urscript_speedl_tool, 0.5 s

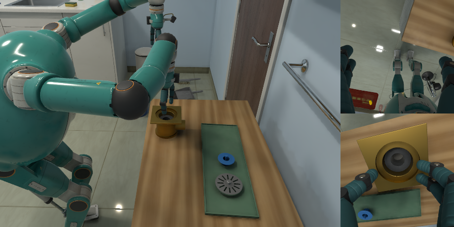R -10 512 801, 0 100 0, 19 0 98, 59, tips 0 -39 145, 12 37 146, -12 37 147. L -53 391 1086, 0 100 0, 22 0 -98, 126, tips 0 75 145, 12 -74 147, -12 -74 147. Base. Camera 1439, 1 57 82, 100 -1 0

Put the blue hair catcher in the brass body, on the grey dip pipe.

speedl(in_tool([-0.095, -0.054, -0.001, 0.00, 0.00, 0.00]), a=5) # right
rq_move(164) # right
set_thumb([0.000, 0.016, 0.000]) # right
set_index([0.000, -0.019, 0.000]) # right
set_middle([0.000, -0.015, 0.000]) # right
speedl(in_tool([0.000, 0.000, 0.000, 0.00, 0.00, 0.00]), a=5) # left
rq_move(0) # left
set_thumb([0.000, 0.000, 0.000]) # left
set_index([0.000, 0.000, 0.000]) # left
set_middle([0.000, 0.000, 0.000]) # left
set_base([0.000, 0.000, 0.000])
